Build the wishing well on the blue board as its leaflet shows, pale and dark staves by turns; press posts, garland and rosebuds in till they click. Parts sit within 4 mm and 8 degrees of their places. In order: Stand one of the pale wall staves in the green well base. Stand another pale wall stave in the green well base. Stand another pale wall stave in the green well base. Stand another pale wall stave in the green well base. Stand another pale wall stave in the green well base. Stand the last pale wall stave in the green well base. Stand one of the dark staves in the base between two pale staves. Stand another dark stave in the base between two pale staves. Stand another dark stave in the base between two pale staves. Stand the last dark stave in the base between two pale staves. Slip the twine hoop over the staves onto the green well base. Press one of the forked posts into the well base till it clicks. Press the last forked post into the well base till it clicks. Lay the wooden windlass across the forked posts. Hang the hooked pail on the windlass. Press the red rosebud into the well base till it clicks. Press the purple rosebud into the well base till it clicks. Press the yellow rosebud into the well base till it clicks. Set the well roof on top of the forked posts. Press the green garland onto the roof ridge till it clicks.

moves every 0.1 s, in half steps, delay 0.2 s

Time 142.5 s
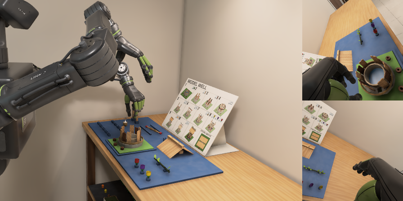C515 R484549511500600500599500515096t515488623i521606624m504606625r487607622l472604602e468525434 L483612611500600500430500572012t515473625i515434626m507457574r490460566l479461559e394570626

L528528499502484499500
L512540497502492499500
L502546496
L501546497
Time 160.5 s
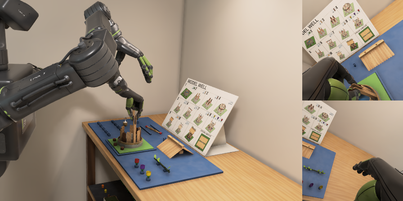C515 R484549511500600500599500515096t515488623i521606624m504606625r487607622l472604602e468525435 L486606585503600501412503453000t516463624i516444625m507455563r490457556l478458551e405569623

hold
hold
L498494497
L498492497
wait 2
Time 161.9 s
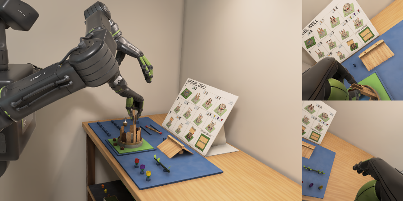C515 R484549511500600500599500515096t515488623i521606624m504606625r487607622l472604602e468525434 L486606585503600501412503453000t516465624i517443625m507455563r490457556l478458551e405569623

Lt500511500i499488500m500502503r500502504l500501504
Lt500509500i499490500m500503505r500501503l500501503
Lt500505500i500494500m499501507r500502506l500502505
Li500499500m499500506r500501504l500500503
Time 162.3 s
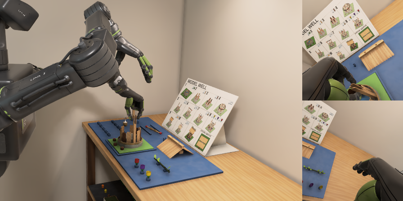C515 R484549511500600500599500515096t515488623i521606624m504606625r487607622l472604602e468525434 L485606585502600501412503453012t515472624i515434626m507457565r490458558l478459553e405569623

Lm500500503r500500504l500500503
Lm500500502r500500502
L499498498m500500502r500500502l500500502
Lr500500502
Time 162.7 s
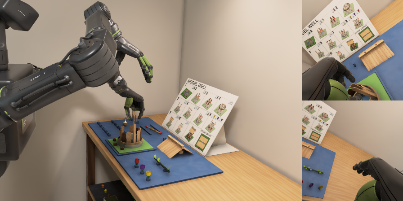C515 R484549511500600500599500515096t515488623i521606624m504606625r487607622l472604602e468525435 L485606585502600501412503453016t515475624i515431626m506458571r490459563l478460557e405569623

Lm500499502r500501502l501501502
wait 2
L498490497
L498480497
L499466498
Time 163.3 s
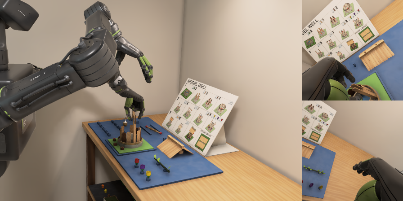C515 R484549511500600500599500515096t515488623i521606624m504606625r487607622l472604602e468525434 L486606585502600501412502453016t515475624i515431626m506457574r490460566l479461559e405569623

L498456501
L498452516
L497452535
L495468558
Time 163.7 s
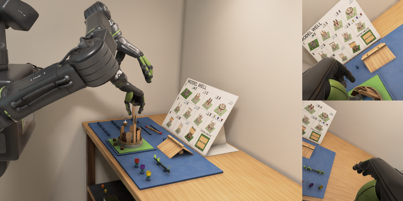C515 R484549511500600500599500515096t515488623i521606624m504606625r487607622l472604602e468525434 L486600585503600501412503453016t515475624i515431626m506457574r490460566l479461559e406568623

L493486574500502500500
L491496582e450488511
L492496579500502500500
L493496578
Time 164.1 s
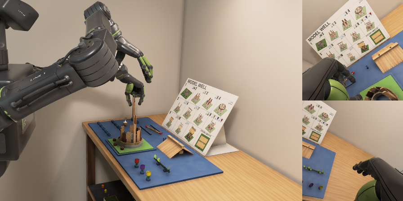C515 R484549511500600500599500515096t515488623i521606624m504606625r487607622l472604602e468525435 L485594599502600501411502454016t515475624i515431626m506457574r490460566l479461559e399565625

L494498580501500502500
L494498583
L493498581500502500500
L492496579
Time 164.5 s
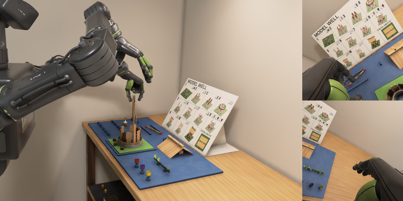C515 R484549511500600500599500515096t515488623i521606624m504606625r487607622l472604602e468525434 L484594617501600501411501454016t515475624i515431626m506457574r490460566l479461559e390564627

L492496579
L491498582
L492498579
L492498579501502502500
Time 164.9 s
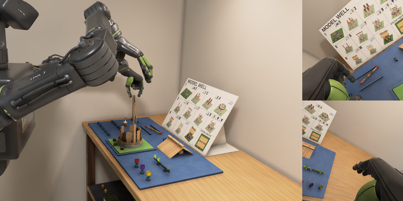C515 R484549511500600500599500515096t515488623i521606624m504606625r487607622l472604602e468525434 L482594636501600500411501455016t515475624i515431626m506457574r490460566l479461559e386563627

L493496578
L493496578
L492496579
L493496581e529494498
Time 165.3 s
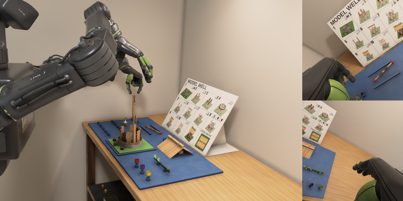C515 R484549511500600500599500515096t515488623i521606624m504606625r487607622l472604602e468525434 L481594654500600500410500456016t515475624i515431626m506457574r490460566l479461559e387564627

L493496581500502500500
L493498574
L495502563
L497510550
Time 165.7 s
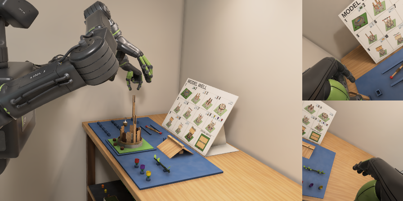C515 R484548511500600500599500515096t515488623i521606624m504606625r487607622l472604602e468524434 L480594670500600499410500457016t515475624i515431626m506457574r490460566l479461559e393563626

L497520535
L496526517
L497526502
L496520498
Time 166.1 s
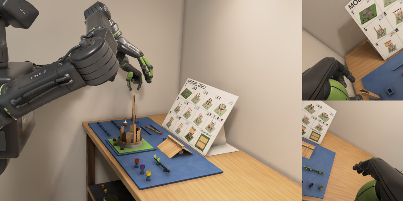C515 R484549511500600500599500515096t515488623i521606624m504606625r487607622l472604602e468524434 L479598682500600499410500457016t515475624i515431626m506457574r490460566l479461559e403563624

L496512498
hold
hold
L500496496
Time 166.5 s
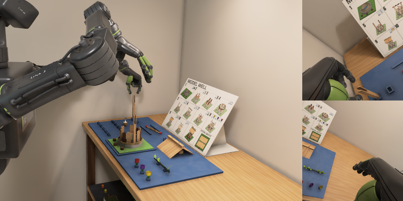C515 R484549511500600500599500515096t515488623i521606624m504606625r487607622l472604602e468524434 L479602683500600500410500457016t515475624i515431626m506457574r490460566l479461559e402564624

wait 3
L498504497
L498512497
L498520497
L496522498
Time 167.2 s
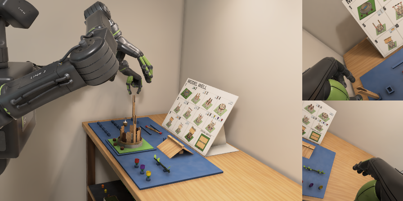C515 R484549511500600500599500515096t515488623i521606624m504606625r487607622l472604602e468524434 L479602683500600500410500457016t515475624i515431626m506457574r490460566l479461559e402565624

L496518498
L498512497
L498504497
hold
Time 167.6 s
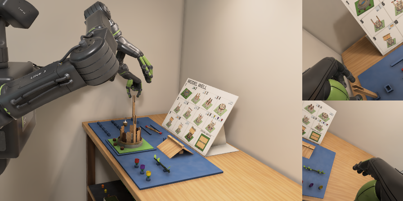C515 R484549511500600500599500515096t515488623i521606624m504606625r487607622l472604602e468524434 L479608683500600500410500457016t515475624i515431626m506457574r490460566l479461559e401567624

hold
Lt500495500i500506500
hold
Lt500495500i500506500
Lt499496500i500506500
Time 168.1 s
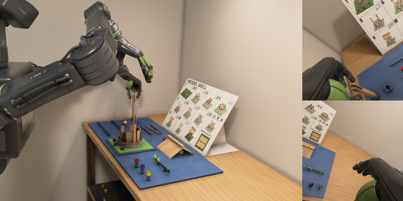C515 R484549511500600500599500515096t515488623i521606624m504606625r487607622l472604602e468524434 L479609683500600500410500457014t515474624i515432626m506457574r490460566l479461559e401567624

Lt499496500i500506500
Lt500496500i501506500
Lt500495500i501507500
Lt500495500i501507500
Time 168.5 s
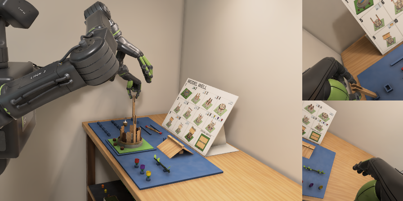C515 R484549511500600500599500515096t515488623i521606624m504606625r487607622l472604602e468524434 L479609683500600500410500457004t515468624i516440626m506457574r490460566l479461559e401567624

Lt501497499i501505498
Lt501493497i501508496m500500498r500499498l500500498
Lt502487495i502510495m500500497r500500497
Lm500500497r500500497l501500497
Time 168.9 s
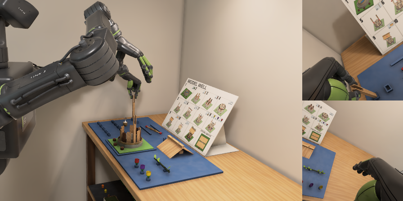C515 R484549511500600500599500515096t515488623i521606624m504606625r487607622l472604602e468524434 L479609683500600500410500457000t515466625i516444627m506457574r490460566l479461559e401567624

Lt501486496i502512496m500500497r500500497
Lt501488497m500500497r500500497l501499498
Lm500500497r500500497l500500498
hold
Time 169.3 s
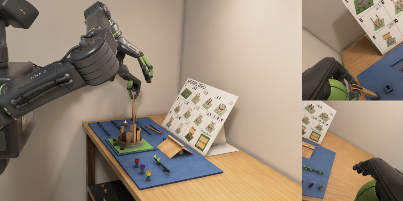C515 R484549511500600500599500515096t515488623i521606624m504606625r487607622l472604602e468524434 L479609683500600500410500457000t515464624i517444626m506457570r490460563l479461556e401567624

Li502513495m500500497r500500497l500500498
hold
L498492497m500500497r500499498l500499498
L500484496
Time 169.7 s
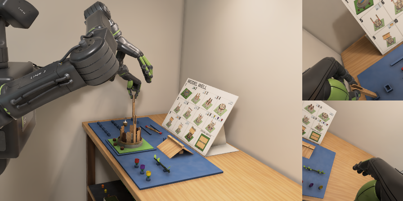C515 R484549511500600500599500515096t515488623i521606624m504606625r487607622l472604602e468524434 L479609683500600500410500457000t515465624i516445626m506456566r490460559l479460554e401567624

L500472496
L498464497m500499498r499499499l500499499
L498454497
L498446497
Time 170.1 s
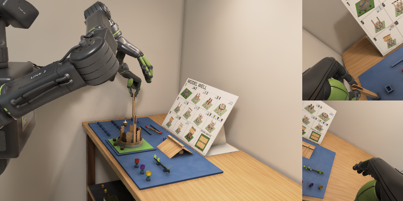C515 R484549511500600500599500515096t515488623i521606624m504606625r487607622l472604602e468524434 L479606683500600500410500457000t515465625i516445626m506456564r491459558l479460552e402566624

L497436495r500499499l500499499
L497430492
L496434479
L495444463
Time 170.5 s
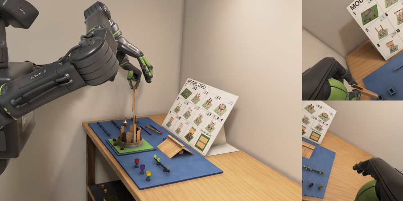C515 R484549511500600500599500515096t515488623i521606624m504606625r487607622l472604602e468524434 L479593683500600500410500457000t515465625i516445626m506455563r490458556l478458551e404562624

Re499500506 L494464447e459496510
L495482434
L495494427500498500500
L496498424
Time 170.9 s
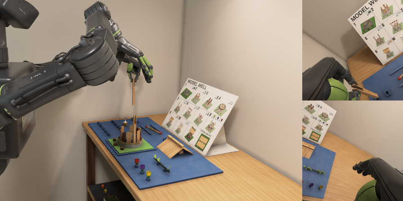C515 R484549511500600500599500515096t515488623i521606624m504606625r487607622l472604602e468524434 L479584674500600500410500457000t515465625i516445626m506455563r490458556l478458551e399559625

L494500425
L495498427
L495498427500498500500
L495496427
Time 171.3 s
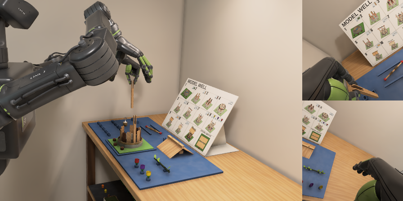C515 R484549511500600500599500515096t515488623i521606624m504606625r487607622l472604602e468524434 L478584658500600501410500456000t515465625i516445626m506455563r490458556l478458551e389561627

L495496427
L495496427
L495496427
L495496427499498498500
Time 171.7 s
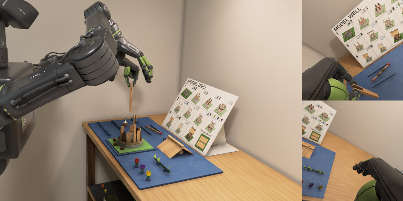C515 R484549511500600500599500515096t515488623i521606624m504606625r487607622l472604602e468524434 L477583643500600501411501455000t515465625i516445626m506455563r490458556l478458551e384561627

L495498427
L494498428
L494496428
L495496429500498500500
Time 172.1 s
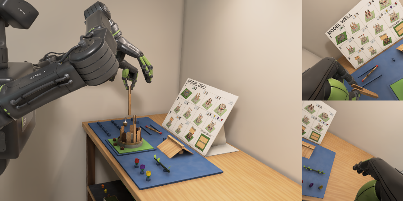C515 R484549511500600500599500515096t515488623i521606624m504606625r487607622l472604602e468524434 L477584627501600501411501454000t515465624i516445626m506455563r490458556l478458551e383561627

L496498436
L495498444
L496498453
L496500460
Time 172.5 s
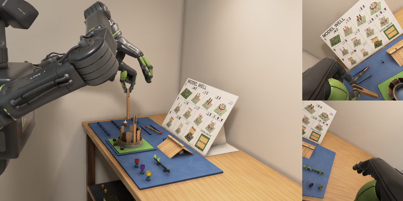C515 R484549511500600500599500515096t515488623i521606624m504606625r487607622l472604602e468524434 L476583613501600501412502453000t515465624i516445626m506455563r490458556l478458551e386561627

L497506469t503487496i502511496r500499500
L498510478
L498508489
L498506494
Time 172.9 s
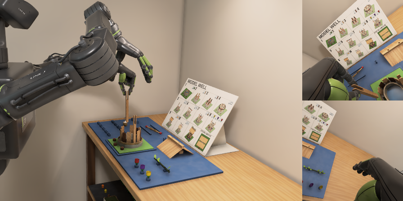C515 R484549511500600500599500515096t515488623i521606624m504606625r487607622l472604602e468524434 L475585606501600501412502453000t515465625i517445626m506455563r490457556l478458551e388562627

L498504497
hold
hold
hold
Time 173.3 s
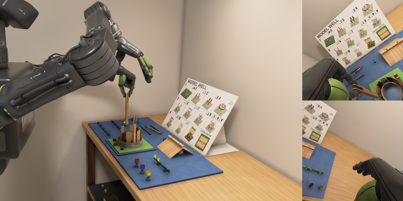C515 R484549511500600500599500515096t515488623i521606624m504606625r487607622l472604602e468524434 L475586605501600501411501454000t516465624i517445626m506455563r490457556l478458551e388562627

L499502498500498500500
L500508500
L501514502501498502500
L501518502e498498501
L502524499e496498500
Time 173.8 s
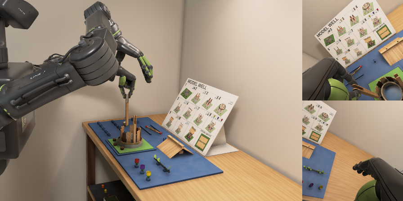C515 R484549511500600500599500515096t515488623i521606624m504606625r487607622l472604602e468524434 L475588605501600501412501453000t516465624i517445626m506455563r490457556l478458551e388562627

L500526500500500500500
L499528498
L498524497
L498520497
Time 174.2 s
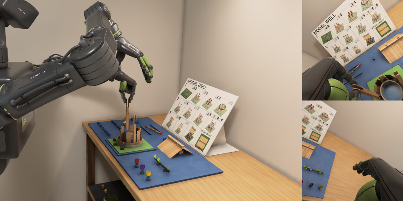C515 R484549511500600500599500515096t515488623i521606624m504606625r487607622l472604602e468524434 L476594606500600501412500452000t516465624i517445626m506455563r490457556l478458551e387562627

L499516498
L499510498
L499506498
hold
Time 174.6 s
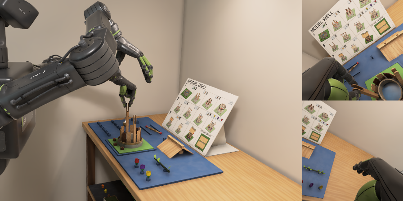C515 R484549511500600500599500515096t515488623i521606624m504606625r487607622l472604602e468524434 L476599606500600501412500452000t516465624i517445626m506455563r490457556l478458551e386563627

hold
hold
L497500495
L497502495
L495506496
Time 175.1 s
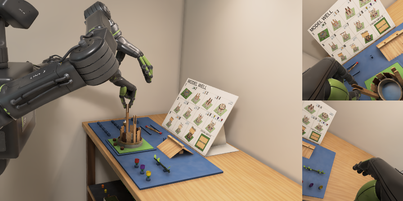C515 R484549511500600500599500515096t515488623i521606624m504606625r487607622l472604602e468524434 L476600606500600501412500452000t516465624i517445626m506455563r490457556l478458551e386563627

L496508498
L498508497
L499508498
L499508498
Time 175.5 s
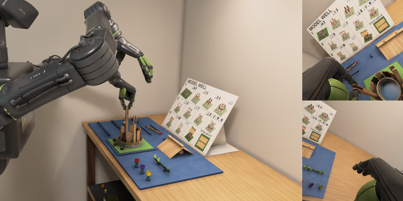C515 R484549511500600500599500515096t515488623i521606624m504606625r487607622l472604602e468524434 L476602605500600501412500452000t516465624i517445626m506455563r490457556l478458551e386564627

L498508497
L498504497
hold
hold
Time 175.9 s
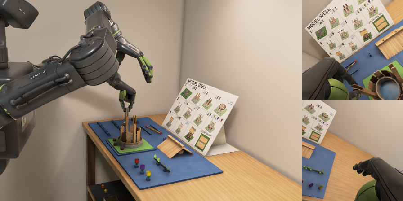C515 R484549511500600500599500515096t515488623i521606624m504606625r487607622l472604602e468524434 L476604605500600501412500452000t516465624i517445626m506455563r490457556l478458551e385564627

L499500498t502485495i502514495
L499502498t503479492i503520491
L498504497t503478491i503521490
L498506497t503478491i503522490
L498506497
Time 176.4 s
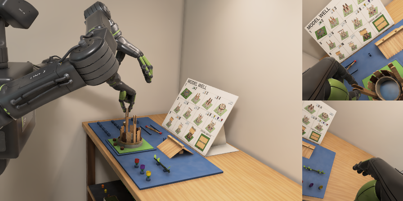C515 R484549511500600500599500515096t515488623i521606624m504606625r487607622l472604602e468524434 L476605605500600501412500452000t516464624i517445626m506455563r490457556l478458551e385564627

L499504498
L498504497
L498504497
L496504498
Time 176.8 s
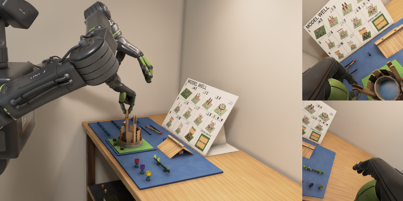C515 R484549511500600500599500515096t515488623i521606624m504606625r487607622l472604602e468524434 L476606605500600501412501452000t516464624i518445626m506455563r490457556l478458551e385564627

L498504497
L498504497
L498506497
hold
hold
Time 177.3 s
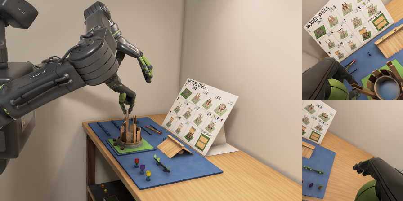C515 R484549511500600500599500515096t515488623i521606624m504606625r487607622l472604602e468524434 L476607605500600501412501452000t515463624i518445626m506455563r490457556l478458551e385564627

L498502497
L498500497
L499498498
L498494497
L498492497
L498490497
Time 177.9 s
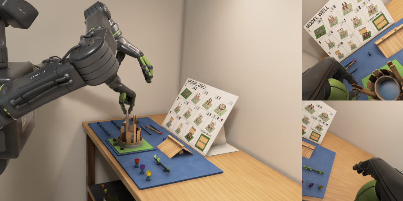C515 R484549511500600500599500515096t515488623i521606624m504606625r487607622l472604602e468524434 L476606606500600501412501452000t516463624i518445626m506455563r490457556l478458551e385564627

hold
hold
hold
hold
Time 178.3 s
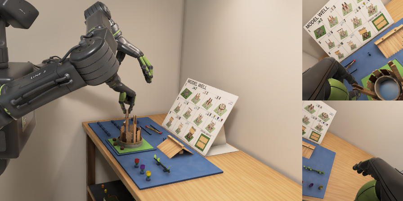C515 R484549511500600500599500515096t515488623i521606624m504606625r487607622l472604602e468524434 L476606605500600501412500452000t516463624i518445626m506455563r490457556l478458551e385564627

L498496497t504479492i503523490
L498498497t503484494i502517493
Lt501494498i501506498
Lt499502500i500496500m500500501
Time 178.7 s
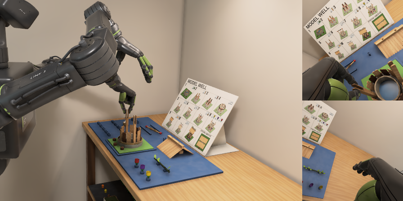C515 R484549511500600500599500515096t515488623i521606624m504606625r487607622l472604602e468524434 L476606605500600501412501452000t516462624i517447625m506455563r490457556l478458551e385564627

L499500498t499505500i499494500
Lt499506500i499493500
Lt500512500i499487500m500502503r500502504l500502504
Lt499508501i498490500m500503505r500503506
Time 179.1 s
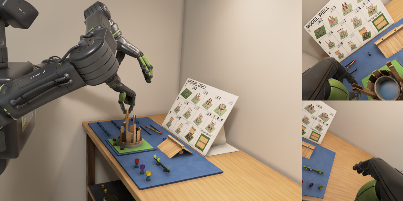C515 R484549511500600500599500515096t515488623i521606624m504606625r487607622l472604602e468524434 L476606605500600501412500452002t516466624i517442626m506455563r490457556l478458551e385564627

Lm500501507r500503507l500501504
Li499499500m500500506r500501506l500501505
Lm500498505
Ll501501503
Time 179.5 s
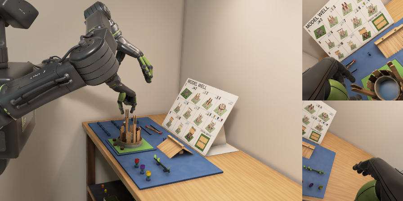C515 R484549511500600500599500515096t515488623i521606624m504606625r487607622l472604602e468524434 L476606605500600501412500452015t515475625i515431626m506458570r490460563l478460555e385564627

Lm500499502
Ll500500501
hold
hold
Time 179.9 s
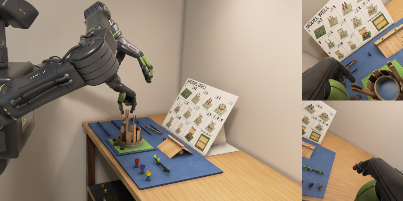C515 R484549511500600500599500515096t515488623i521606624m504606625r487607622l472604602e468524434 L476606605500600501412500452016t515475625i515431626m507456574r490460566l479461559e385564627

L498490497
L498480497
L498466497
L501456502500498500500i499501500
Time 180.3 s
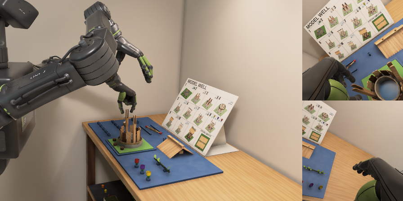C515 R484549511500600500599500515096t515488623i521606624m504606625r487607622l472604602e468524434 L476605605500600501412500452016t515475625i515431626m507456574r490460566l479461560e385564627

L511452514501496502500
L523456528505494504500t500497500i500502500
L535472544508490505500t500498500i500502500
L544492557509486506500t500498499e546500494
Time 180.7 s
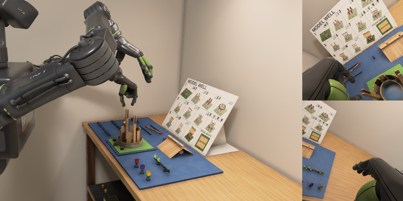C515 R484549511500600500599500515096t515488623i521606624m504606625r487607622l472604602e468524434 L477598607499600501413500451016t515475625i515432626m507456574r490460566l479461560e387563627

L550500563509486506500t501493498i501507498l500500499e549498492
L552502562510486505500t500497500i500504500l501500500
L549506561510486505500t501495499i501506499
L548510559510486505500t500500501i500501501l500500501
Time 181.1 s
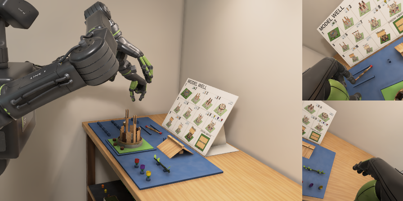C515 R484549511500600500599500515096t515488623i521606624m504606625r487607622l472604602e468524434 L488595621494600507418499442008t515469624i516437625m507456574r490460566l479461559e397563626

L545526554509490503500t500496499i500505499l499500500
L540542550506494501500t499500501i499500501
L534554545t500496499i501505499l500500499
L531560540t500502500i500499500l501500500
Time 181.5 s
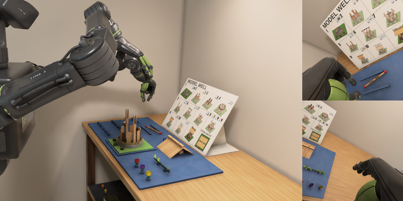C515 R484549511500600500599500515096t515488623i521606624m504606625r487607622l472604602e468524434 L498600634488599512424499435003t515467624i516441625m507456574r490460566l478461560e409565622

L527568535t500501500
L523570528
L516570518e517520489
L505566508
